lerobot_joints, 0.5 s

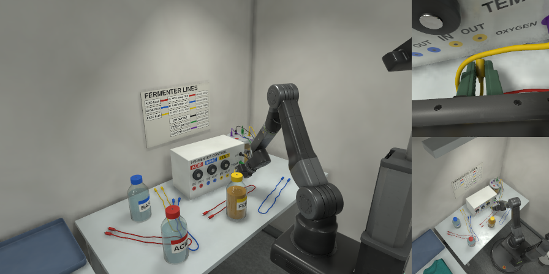R joints 26 46 93 88 26 -90, 597 -160 839, 71 14 -69, -12 -94 -31, 12. Torso joints 430. Base. Camera -233 806 1537, 70 -63 -33, -68 -73 -3
{"j1.pos": 26.3, "j2.pos": 46.3, "j3.pos": 93.2, "j4.pos": 87.9, "j5.pos": 25.9, "j6.pos": -90.3, "grip.pos": 11, "t1.pos": 430.0, "forward.pos": 0.0, "left.pos": 0.0, "turn_left.pos": 0.0}

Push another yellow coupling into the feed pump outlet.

{"j1.pos": 26.5, "j2.pos": 46.4, "j3.pos": 93.1, "j4.pos": 87.8, "j5.pos": 26.0, "j6.pos": -90.3, "grip.pos": 0, "t1.pos": 430.0, "forward.pos": 0.0, "left.pos": -0.2, "turn_left.pos": 0.0}
